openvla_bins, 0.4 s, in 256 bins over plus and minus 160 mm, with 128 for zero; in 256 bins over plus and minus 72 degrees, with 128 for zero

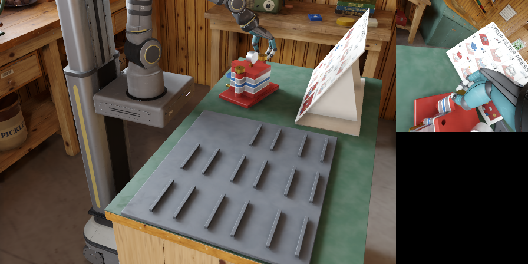R 228 -272 1387, 1 83 55, 100 0 -2, 12, tips 21 30 102, 17 51 104, 3 59 105. Base. Camera 657, -1 -84 -55

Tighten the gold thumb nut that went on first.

128 128 128 128 128 128 0 125 127 130 129 124 127 128 126 128 128 128 128
